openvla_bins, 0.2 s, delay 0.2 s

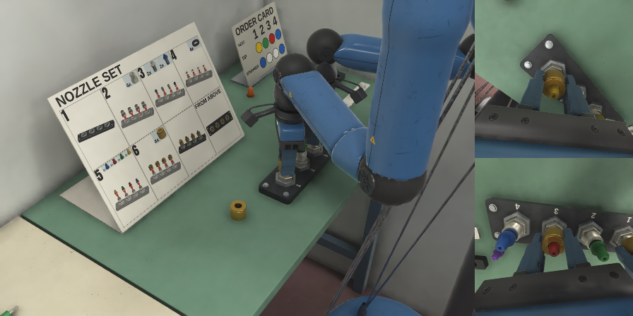R 180 -54 1284, 0 79 62, -29 59 -75, 33. L 106 12 1199, -1 79 62, -5 -62 79, 33. Base. Camera 812, 1 -79 -62

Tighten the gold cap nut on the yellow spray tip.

128 128 128 128 128 128 147 128 128 128 128 128 128 153 128 128 128
